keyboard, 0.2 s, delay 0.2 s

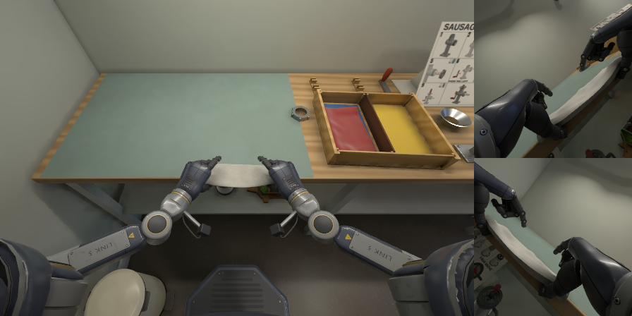R 90 552 332, -32 71 63, -33 -71 63, 54, tips 15 -1 125, 15 93 126, 6 44 74, -10 40 66, -22 39 59. L -74 550 331, 32 71 63, -33 70 -63, 54, tips 15 0 125, 15 -94 126, 6 -44 74, -10 -40 67, -21 -39 59. Base. Head 0 55. Camera 1433, 0 82 57, 100 0 0

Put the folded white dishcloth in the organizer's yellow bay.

R> d1 r3 s1 x20 thumb 0 7 0 index 0 -7 -1 ring 0 0 1 L> a1 r3 s1 x17 thumb 0 -6 0 index 0 6 0
